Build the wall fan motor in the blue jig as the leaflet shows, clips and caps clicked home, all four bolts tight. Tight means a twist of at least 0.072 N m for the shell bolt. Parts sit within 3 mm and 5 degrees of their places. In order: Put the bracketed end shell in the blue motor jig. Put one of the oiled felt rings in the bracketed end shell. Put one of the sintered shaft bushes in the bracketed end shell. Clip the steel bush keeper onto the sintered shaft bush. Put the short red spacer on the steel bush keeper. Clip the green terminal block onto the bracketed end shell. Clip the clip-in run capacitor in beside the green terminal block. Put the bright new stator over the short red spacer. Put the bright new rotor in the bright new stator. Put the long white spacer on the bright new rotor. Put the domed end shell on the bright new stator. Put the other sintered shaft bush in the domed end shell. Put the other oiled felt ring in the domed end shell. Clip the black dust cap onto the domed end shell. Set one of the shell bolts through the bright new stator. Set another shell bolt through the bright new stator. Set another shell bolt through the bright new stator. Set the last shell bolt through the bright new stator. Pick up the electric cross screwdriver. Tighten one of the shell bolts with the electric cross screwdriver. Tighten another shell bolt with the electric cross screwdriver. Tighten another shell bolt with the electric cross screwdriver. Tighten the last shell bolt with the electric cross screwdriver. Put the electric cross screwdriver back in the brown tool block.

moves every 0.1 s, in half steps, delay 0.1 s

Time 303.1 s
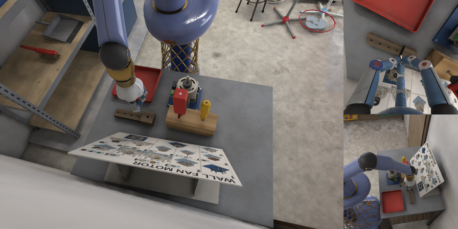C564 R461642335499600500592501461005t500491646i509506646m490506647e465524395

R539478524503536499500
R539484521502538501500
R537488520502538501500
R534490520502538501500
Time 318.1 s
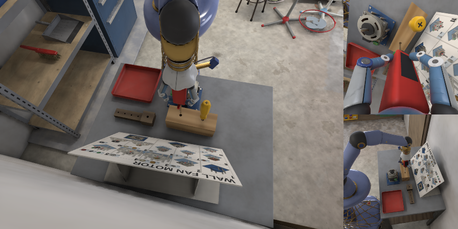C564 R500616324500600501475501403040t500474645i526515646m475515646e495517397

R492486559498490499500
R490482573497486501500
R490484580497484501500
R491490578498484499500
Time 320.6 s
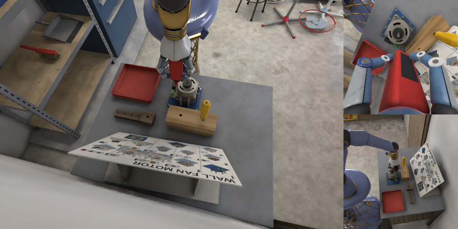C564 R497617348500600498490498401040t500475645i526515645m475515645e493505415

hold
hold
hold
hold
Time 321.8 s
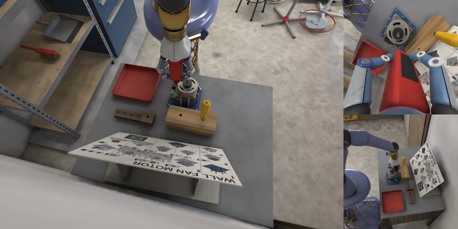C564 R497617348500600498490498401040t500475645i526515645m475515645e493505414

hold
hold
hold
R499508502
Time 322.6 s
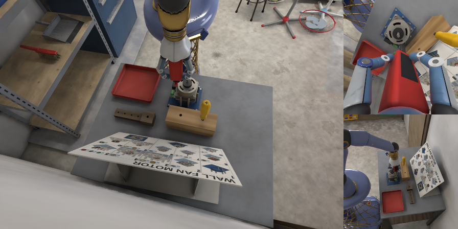C564 R497617348500600499490499401040t500475645i526515645m475515646e492505414

hold
hold
hold
hold
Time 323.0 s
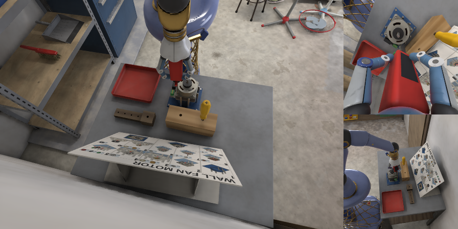C564 R497617348500600499490499401040t500475645i526515645m475515646e492505414

R500508500
hold
Rt500523489i460483472
hold
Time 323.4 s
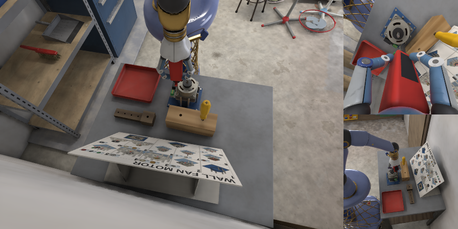C564 R497618348500600499490499401040t500475645i526515645m475515646e492506414

hold
hold
hold
hold
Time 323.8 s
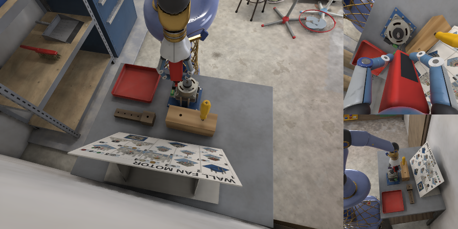C564 R497618348500600499490499400040t500475645i526515645m475516645e493506414

hold
Rt500522490i458486473
R502506501
R502506501i455489473m534475474
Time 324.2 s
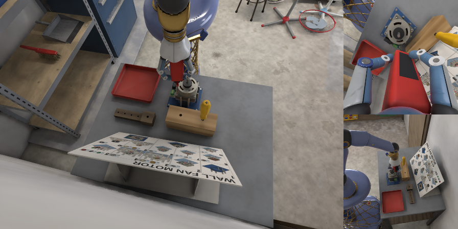C564 R497618348500600499491499400040t500476645i530511645m480520645e492506414

Ri454491472
Ri453492472m532472474
hold
Rt501521491i452493472m531471474
hold
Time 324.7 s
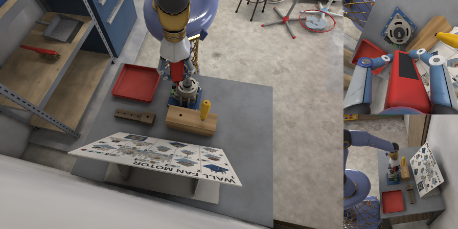C564 R497618348500600499492499400040t500476645i530511645m480520645e492506414

R503502499t501521491i451494472m531470474
R503498499499504497500
R503496499499492497500t501521490i451495471m531470473
R500496500498478499500
R500496500498470499500t501521490i451495471m532470473
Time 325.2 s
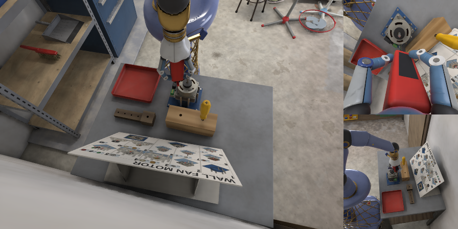C564 R497618348500600499499499400040t500475645i529512645m478517645e492506414

R500496500498470499500t501521490m533472473
R498496499498474499500t501521490i453491470
R498496499500478500500t501521490i455489469m538476472
R498494499500482500500
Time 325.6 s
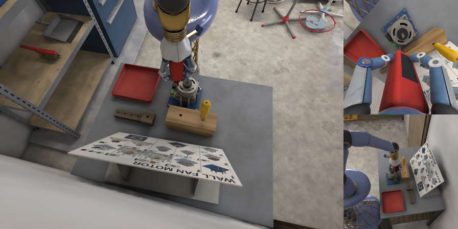C564 R497618348501600499520499402040t500475645i523517645m472512646e491506414

R498494499498484499500t501521490i459486470m542480471
R497492501498484499500t501521490i460484471m541482473
R497492501498486499500t501521490i461483471m542484474
R500496500500492500500
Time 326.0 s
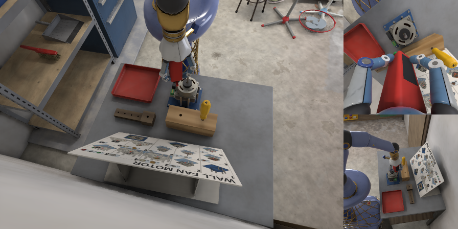C564 R497617348501600499533499406040t500475645i520519644m470510646e490505414

Rt501521491i463482472m543485474
hold
Ri463480472m544486474
hold
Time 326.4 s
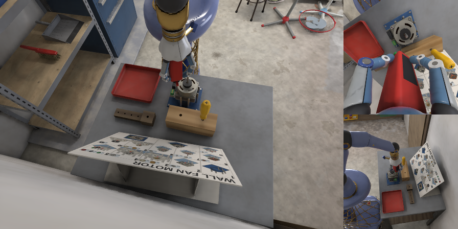C564 R497617348501600499536499407040t500476645i520519644m470510646e490505414

Ri463480471m545487473
R500498500
R500494500t500520490i463479471m545488473
R500490500
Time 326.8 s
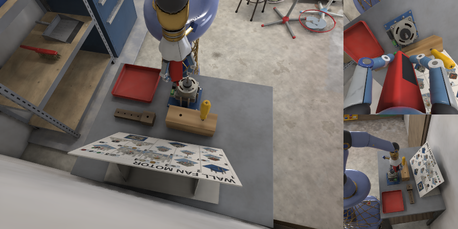C564 R497617348501600499536499407040t500476645i521518645m470511646e490505414

R500484500i464480473m545488473
R500480500
R499474502
R502472501i463480473
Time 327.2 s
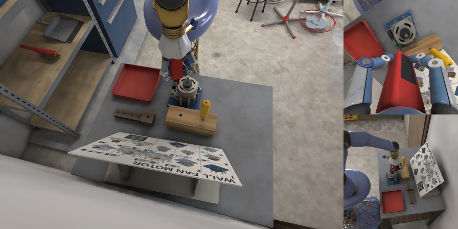C564 R497614348501600499536499407040t500475645i522517645m471513646e490504416

R508470498500504500500t500520491m545488472
R517470497500508500500
R528478494500518500500i464480473m546487471
R533488493500526500500
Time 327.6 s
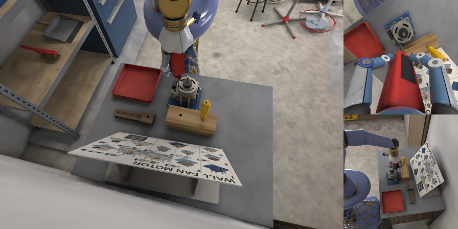C564 R499608348501600499534499406040t500475645i523516645m472514646e491504418

R534494492500532500500m546486470
R533496493500534500500
R535498494500534500500
R535504494498532499500i459485474m541483471
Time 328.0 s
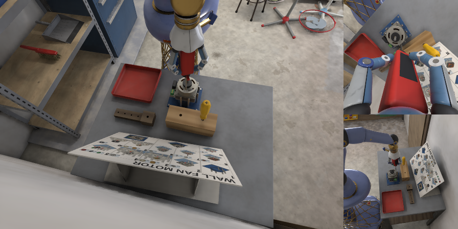C564 R507607346500600499509499400040t500475645i527513645m477517645e494504417

R533516493498528499500
R529526495500524500500
R519528496500514500500
R508524498i457487473m540482472
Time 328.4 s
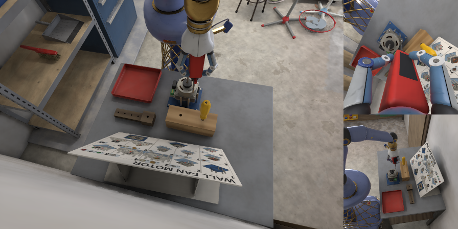C564 R513610345500600499491499400040t500475645i528513645m477517645e497506414

R502514501
R500504500
R500500500t500519491i457487473m539482473
hold
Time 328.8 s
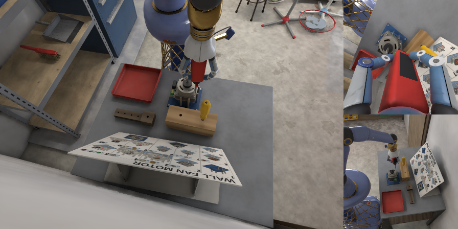C564 R514614345500600499489499401040t500475645i527513645m477517645e497507412

hold
hold
R497500501503500499500
R494502501506500499500
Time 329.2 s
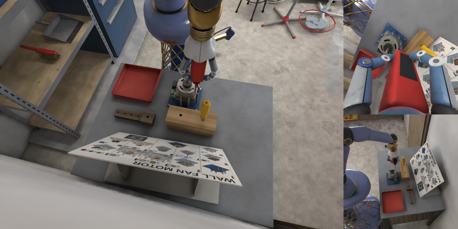C564 R514614344500600499490499401040t500475645i527514645m476516645e497507412

R496504499i457488473m539482473
R498502499
R500502500
R500504500i457487472m539483474
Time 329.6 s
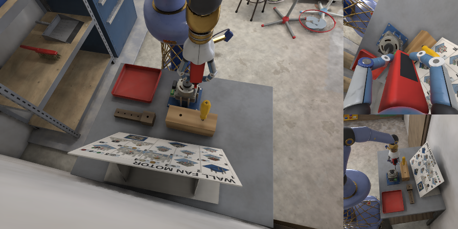C564 R513616344501600501490501401040t500475645i526515645m476515645e497508410

R500506500
R499506502
R499508502
R500510500
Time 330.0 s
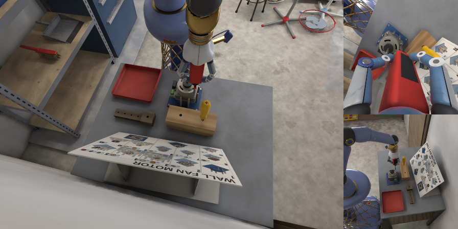C564 R513616344501600501490501401040t500476645i526515645m475515645e497508410

R500510500t500518492i458487474
hold
hold
hold
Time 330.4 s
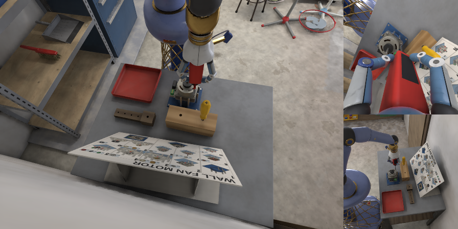C564 R513617344501600500490501401040t500476645i525516644m474515645e497508410

Ri459485473m541485474
R501510503
hold
R500510500
